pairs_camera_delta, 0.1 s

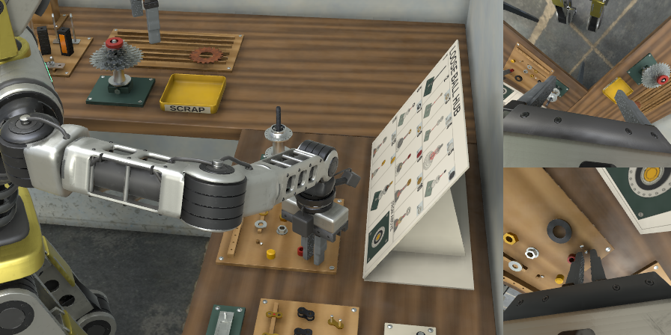R 112 157 1514, 3 81 59, 77 36 -52, 13. L -201 -274 1589, 3 80 60, -37 -55 75, 110. Base. Camera 1046, -3 -80 -60

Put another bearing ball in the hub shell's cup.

R: position x=+0 y=+0 z=+0 rotation rx=+0.4 ry=-0.2 rz=+0.2 grip=-7 | base forward=+0 left=+0 turn_left=+0.0
